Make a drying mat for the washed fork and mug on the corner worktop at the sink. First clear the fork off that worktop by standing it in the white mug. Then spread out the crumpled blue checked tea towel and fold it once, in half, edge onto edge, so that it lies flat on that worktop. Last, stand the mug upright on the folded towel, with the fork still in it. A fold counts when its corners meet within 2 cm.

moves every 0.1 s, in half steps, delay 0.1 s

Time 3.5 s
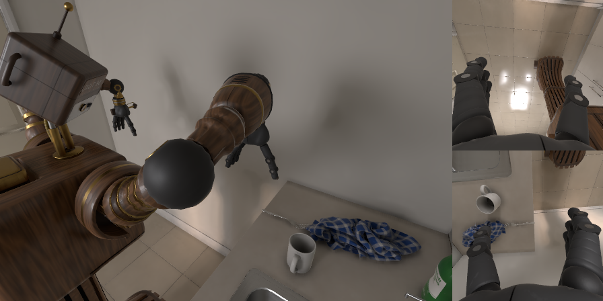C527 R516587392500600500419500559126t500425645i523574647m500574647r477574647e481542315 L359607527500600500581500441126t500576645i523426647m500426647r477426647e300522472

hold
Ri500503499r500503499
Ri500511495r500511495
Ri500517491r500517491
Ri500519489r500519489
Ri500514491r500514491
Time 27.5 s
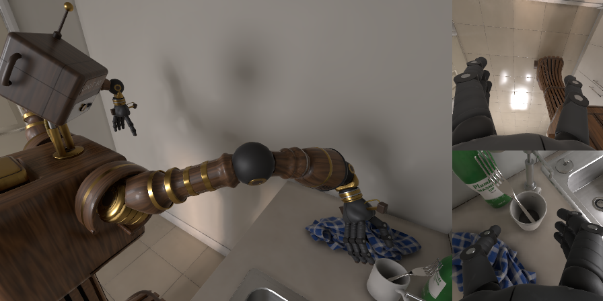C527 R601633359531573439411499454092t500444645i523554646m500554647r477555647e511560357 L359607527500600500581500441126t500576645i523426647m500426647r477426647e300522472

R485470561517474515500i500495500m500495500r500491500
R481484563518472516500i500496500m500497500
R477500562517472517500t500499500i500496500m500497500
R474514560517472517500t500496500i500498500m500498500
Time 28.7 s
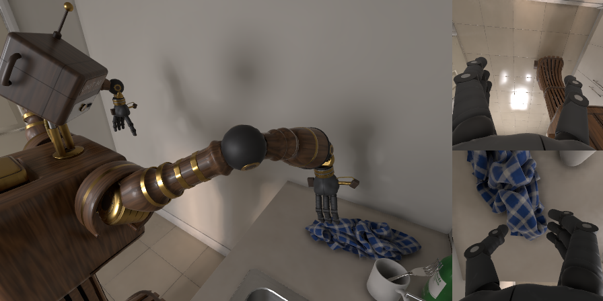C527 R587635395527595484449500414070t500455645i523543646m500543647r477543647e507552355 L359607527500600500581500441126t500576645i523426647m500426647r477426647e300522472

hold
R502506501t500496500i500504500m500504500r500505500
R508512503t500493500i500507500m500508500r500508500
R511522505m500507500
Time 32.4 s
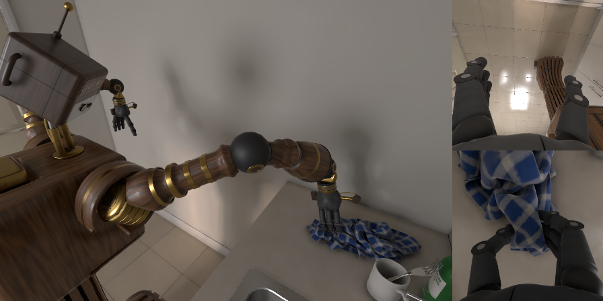C527 R593651396527595484449500414031t500472645i523520647m500521647r477523647e511560365 L359607527500600500581500441126t500576645i523426647m500426647r477426647e300522472

Rt500506500i500495500m500495500r500494500
Rt500505500i500495500m500495500r500495500
Rt500505500i500495500m500495500r500495500
Rt500505500i500495500m500495500r500495500
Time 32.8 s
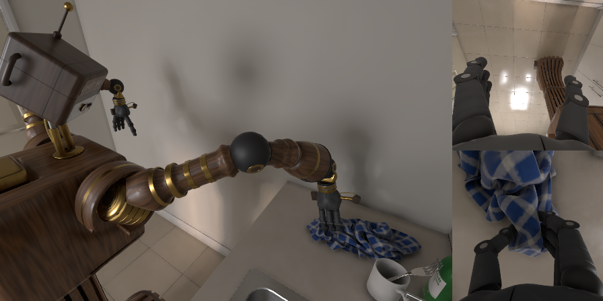C527 R593651396527595484449500414020t500477645i523515647m500515647r477517647e511560365 L359607527500600500581500441126t500576645i523426647m500426647r477426647e300522472

Rt500505500i500495500m500495500r500495500
Rt500505500i500495500m500495500r500495500
Rt500505500i500495500m500494500r500495500
Rt500506500i500495500m500494500r500495500
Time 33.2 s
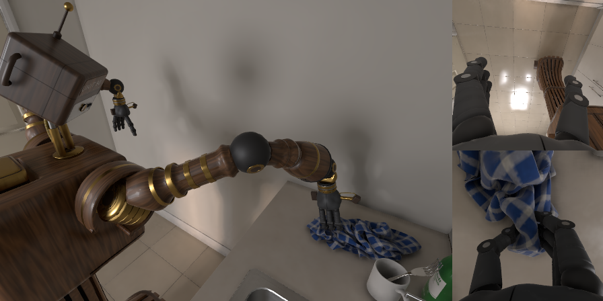C527 R593651396527595484449500414014t500481645i523510647m500512648r477512647e511560365 L359607527500600500581500441126t500576645i523426647m500426647r477426647e300522472

Rt500506500i500494500m500493499r500495500
Rt500507500i500494500m500492499r500494500
Rt500507500i500494500m500492499r500494500
Rt500507499i500494499m500493499r500494499
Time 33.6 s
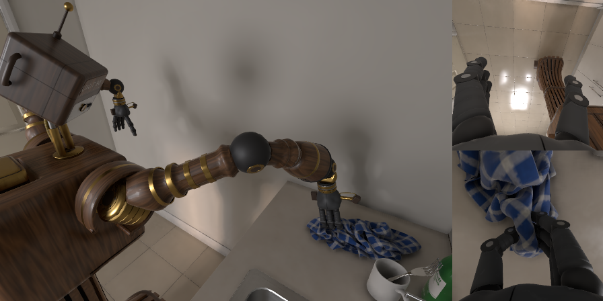C527 R593651396527595484449500414004t500485646i523505648m500507648r477506647e511560365 L359607527500600500581500441126t500576645i523426647m500426647r477426647e300522472

Rt500503498i500498499m500495498r500496499
Rt500514494i500493497m500490496r500493497
Rt500522489i500488495m500485493r500489495
Rt500529484i500485493m500482491r500486493
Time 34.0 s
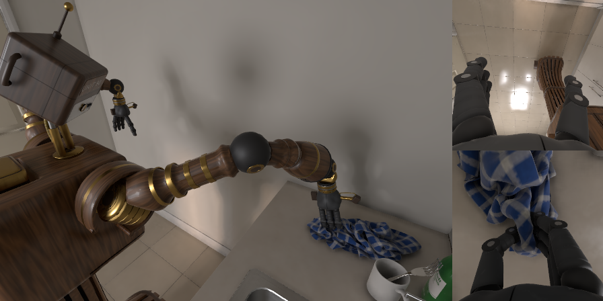C527 R593651396527595484449500414001t500488645i523500646m500507648r477502646e511560365 L359607527500600500581500441126t500576645i523426647m500426647r477426647e300522472

hold
hold
Ri500494496m500480490
Ri500497498
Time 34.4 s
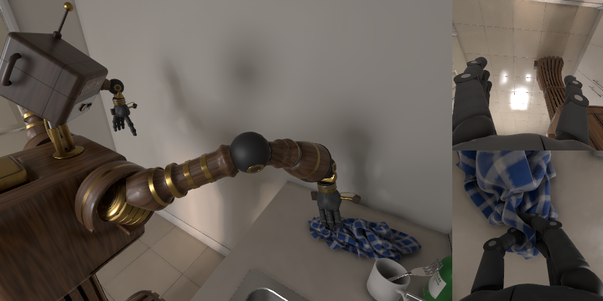C527 R593651396527595484449500414001t500491644i523490641m500510649r477500645e511560365 L359607527500600500581500441126t500576645i523426647m500426647r477426647e300522472

Rt500524486
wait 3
R498490499503498500500
R498478499506498499500
R497460500507496498500
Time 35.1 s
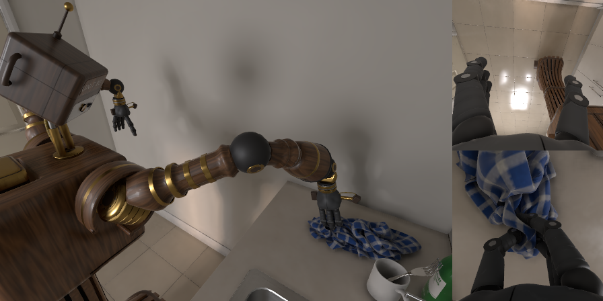C527 R593650396527595486449502414001t500491644i523489641m500510649r477500645e511559363 L359607527500600500581500441126t500576645i523426647m500426647r477426647e300522472

R494444501511494495500
R488424503516494495500
R482410507519492494500
R475402514520490493500
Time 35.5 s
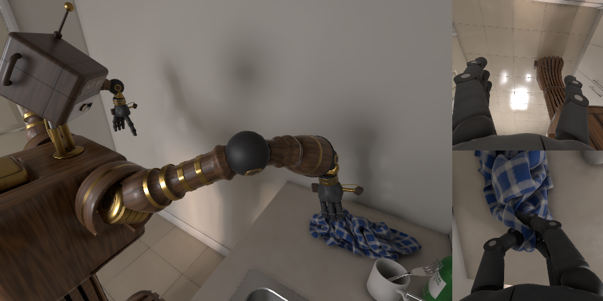C527 R592636397531595497453512412001t500491644i523490641m500510649r477499645e506554349 L359607527500600500581500441126t500576645i523426647m500426647r477426647e300522472

R470400518521488491500
R465398521524488491500
R462396524525488489500
R459396525527486487500
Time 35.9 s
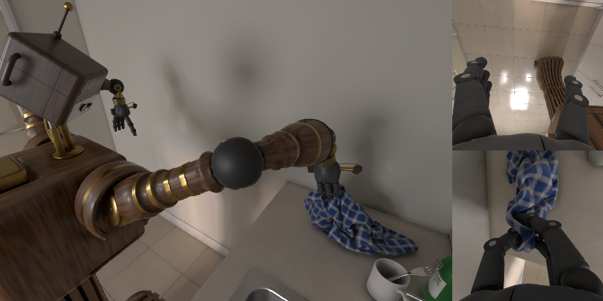C527 R585613402538591516463531412001t500491644i523489641m500510649r477499645e500552332 L359607527500600500581500441126t500576645i523426647m500426647r477426647e300522472

R458398527528486486500
R454402529528486486500
R451406533528486486500
R444412539528486486500
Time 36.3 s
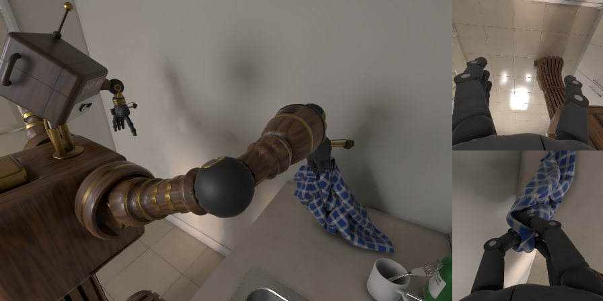C527 R575591409545581539477552418001t500491644i523489641m500510649r477499645e495555319 L359607527500600500581500441126t500576645i523426647m500426647r477426647e300522472

R440418541529484484500
R439422540531484485500
R439424540531484485500
R440428541531484485500
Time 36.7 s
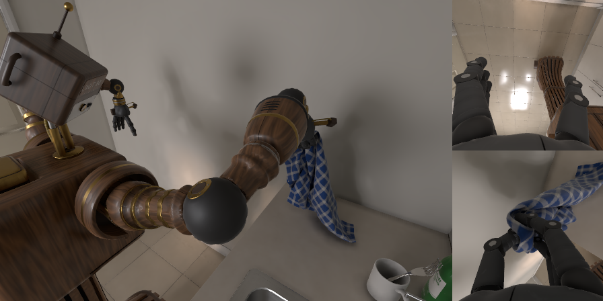C527 R562572418548564560493571430001t500491644i523489641m500510649r477499644e492560312 L359607527500600500581500441126t500576645i523426647m500426647r477426647e300522472

R442432542531484485500
R444434539532484484500
R450436535529486484500
R458446531527488487500
